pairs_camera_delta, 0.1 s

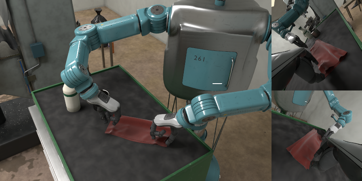R -94 114 893, -2 79 61, 97 18 -19, 7, tips 15 31 124, 16 63 125, 6 44 73. L 89 171 863, -13 82 56, 91 32 -27, 22, tips 15 -21 124, 15 -73 125, 7 -43 74. Camera 687, 0 -80 -61

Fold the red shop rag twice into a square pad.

R: position x=-9 y=-36 z=-17 rotation rx=-0.1 ry=+5.9 rz=+4.2 grip=+5 thumb thumb_x=+0 thumb_y=-3 thumb_z=+0 index index_x=-1 index_y=+2 index_z=+0 middle middle_x=+0 middle_y=+0 middle_z=+1 | L: position x=+0 y=-15 z=-5 rotation rx=+0.5 ry=+0.1 rz=-1.4 grip=+2 thumb thumb_x=+0 thumb_y=+2 thumb_z=+0 index index_x=+0 index_y=-1 index_z=+0 middle middle_x=+0 middle_y=+0 middle_z=+0
